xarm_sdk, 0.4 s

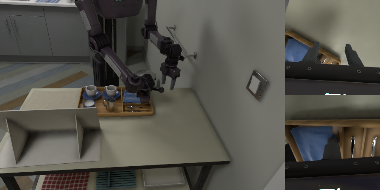R 373 -14 22, -35 21 -91, 79 -45 -41, 0. L 436 108 135, 0 0 -100, 100 0 0, 60. Base. Camera 1117 -623 758, -63 51 -58, 59 80 7
right.set_servo_cartesian([373.3, -13.6, 22.0, -155.7, -0.4, 60.0])
right.set_gripper_position(0)
left.set_servo_cartesian([435.6, 108.1, 135.1, 179.9, 0.1, 90.1])
left.set_gripper_position(461)
base.move(0.0, 0.0, 0.0)

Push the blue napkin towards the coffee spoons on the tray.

right.set_servo_cartesian([376.4, -6.6, 21.2, -155.8, -0.5, 60.0])
right.set_gripper_position(20)
left.set_servo_cartesian([435.2, 108.0, 135.2, 179.9, 0.1, 90.1])
base.move(0.3, 0.1, 0.0)
